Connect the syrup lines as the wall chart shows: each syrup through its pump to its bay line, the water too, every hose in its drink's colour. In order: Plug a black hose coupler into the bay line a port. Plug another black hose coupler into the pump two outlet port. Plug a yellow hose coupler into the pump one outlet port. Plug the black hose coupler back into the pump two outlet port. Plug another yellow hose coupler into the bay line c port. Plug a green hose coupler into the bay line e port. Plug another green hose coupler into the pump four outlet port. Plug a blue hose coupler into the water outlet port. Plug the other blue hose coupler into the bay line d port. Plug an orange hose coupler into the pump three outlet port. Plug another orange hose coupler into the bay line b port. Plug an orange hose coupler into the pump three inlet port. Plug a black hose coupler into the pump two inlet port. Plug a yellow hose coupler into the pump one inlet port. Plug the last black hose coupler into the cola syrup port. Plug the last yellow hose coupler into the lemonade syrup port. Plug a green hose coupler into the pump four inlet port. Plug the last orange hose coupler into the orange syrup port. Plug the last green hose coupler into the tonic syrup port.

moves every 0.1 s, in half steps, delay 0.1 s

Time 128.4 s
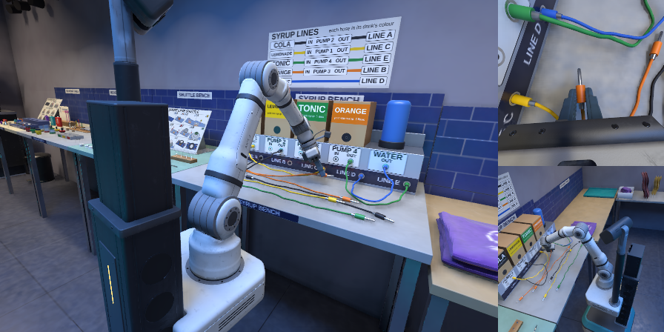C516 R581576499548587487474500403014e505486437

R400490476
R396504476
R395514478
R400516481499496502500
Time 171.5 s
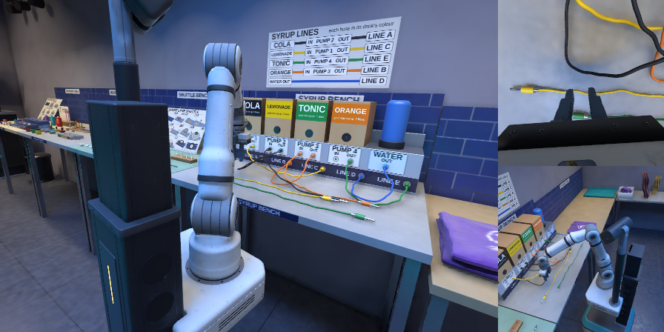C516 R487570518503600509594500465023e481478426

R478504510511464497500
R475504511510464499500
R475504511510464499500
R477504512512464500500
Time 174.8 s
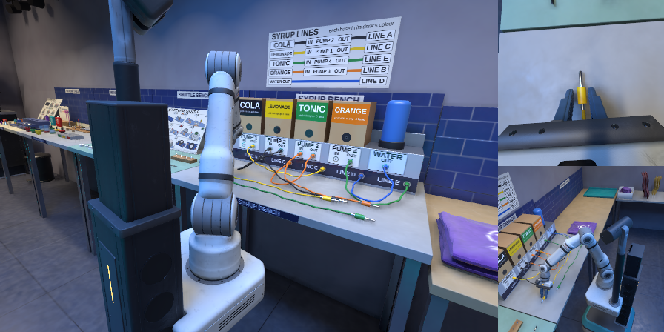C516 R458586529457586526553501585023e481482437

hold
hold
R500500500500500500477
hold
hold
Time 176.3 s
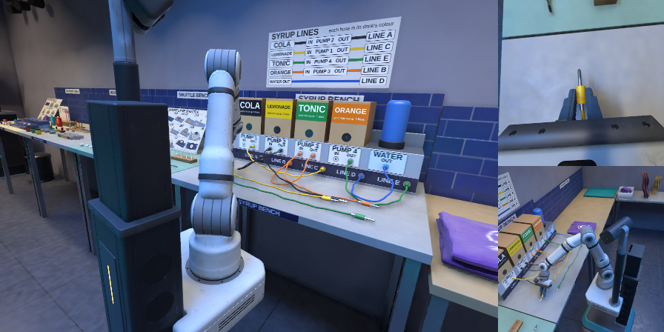C516 R459579530459587529557500582014e481481434

R521460540500534500500
R521470543500536500500
R522476541500538500500
R524478542500538500500
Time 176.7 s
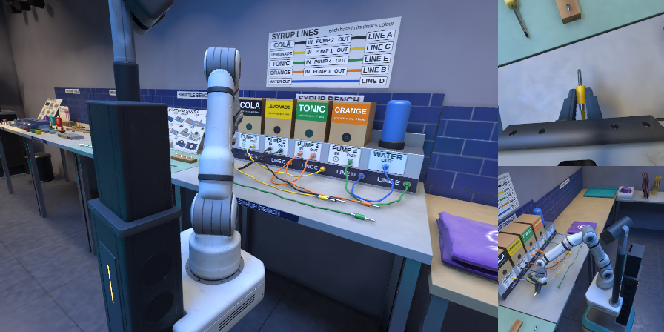C516 R464570540468587539578501563014e480480432

R522478541500538500500
R522476541501536498500
R522476541501536498500
R524478542500538500500
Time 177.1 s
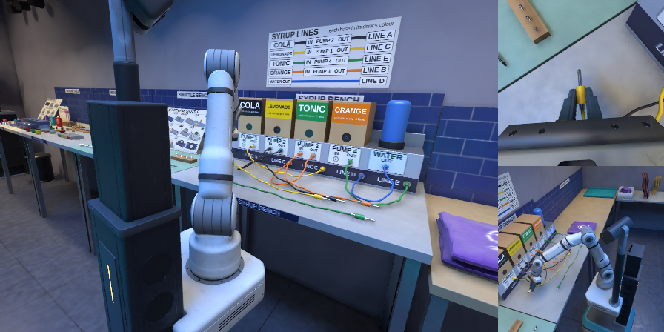C516 R469565549480587546592500539014e480481435

R525482540500538500500
R523484539500538500500
R523486539500538500500
R523490539501538498500
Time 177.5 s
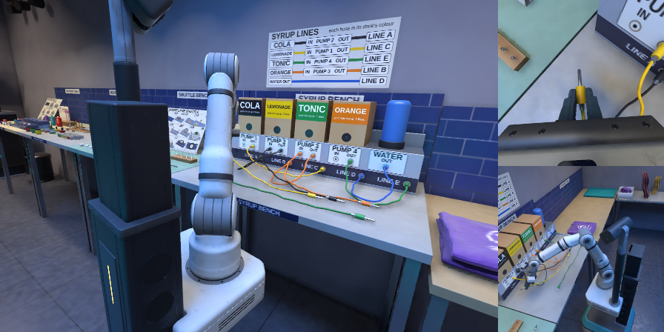C516 R474562557493587549599501512014e479483440

R524492537503536499500
R524494537502536501500
R524498537500538500500
R523502539500538500500
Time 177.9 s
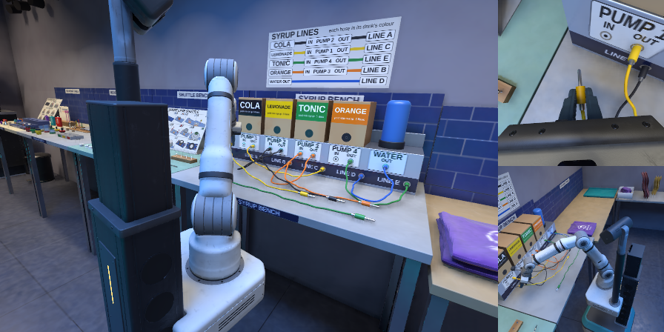C516 R479561565505587549599501489014e478486444

R522502538500538500500
R524502537500538500500
R524504535501536498500
R521506531501532498500
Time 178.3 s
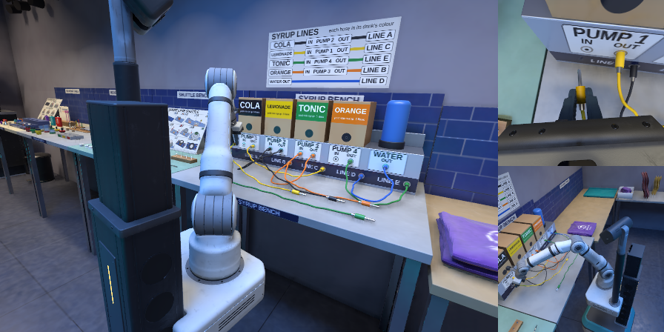C516 R484561574520587545591500459014e477492456

R517506526500528500500
R511514520500520500500
R506520513500512500500
R502514504
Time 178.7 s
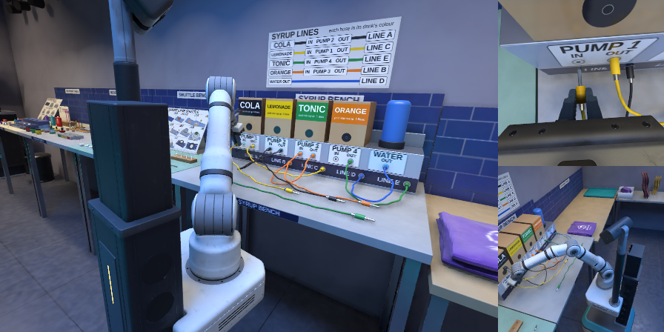C516 R487564578527587541584500445014e476497462

hold
hold
hold
hold
hold
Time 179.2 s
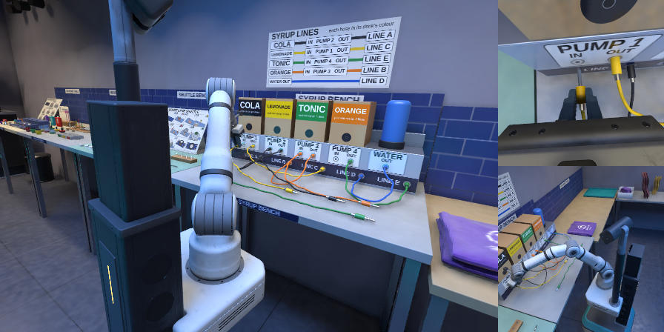C516 R487565578527587541583500445014e476497462

hold
R506500510
R511500520
R515500525
R514500524
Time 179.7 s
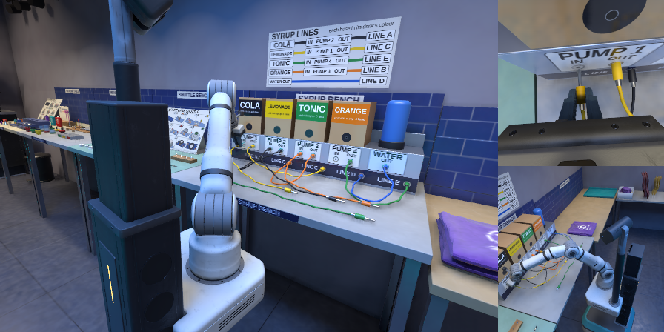C516 R489565582527587541583500445014e477500465

R515500525
R519500527
R521502528
R519502527503500499500
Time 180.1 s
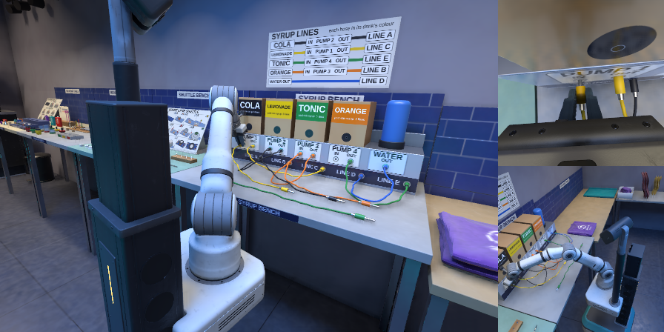C516 R491565586527588540583500445014e478504470

R516502523
R509502512
R502500504
R499500497
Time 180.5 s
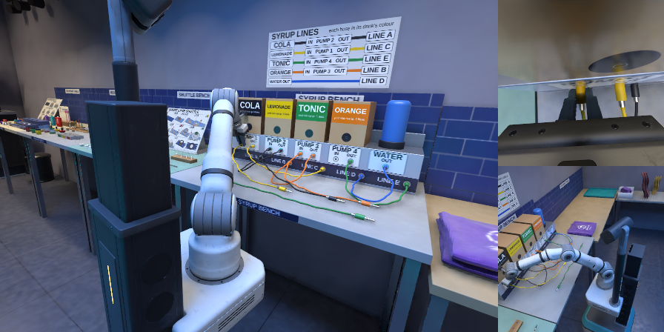C516 R492565588527588540583500445014e478505471

R498500496
hold
R498498496
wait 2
R498498496500500500514
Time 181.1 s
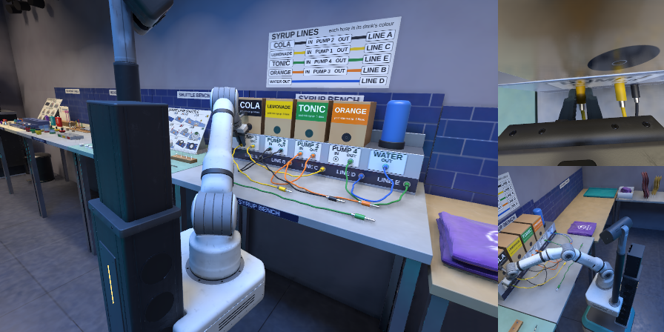C516 R492565587527587542583500445014e478504470

R498498496500500500509
R498498496
hold
R501492498
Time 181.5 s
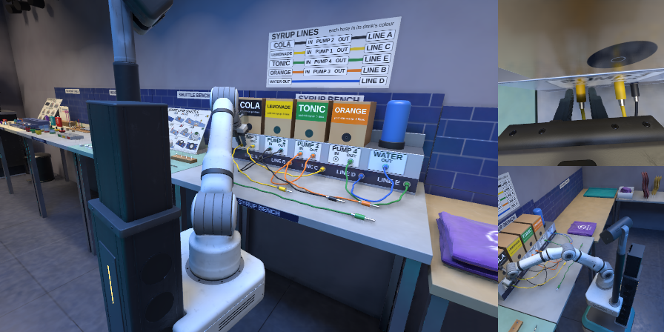C516 R492565587527587542583500445023e478504470

R501474498
R507464483500506500500
R519462460500512500500
R534470434500520500500
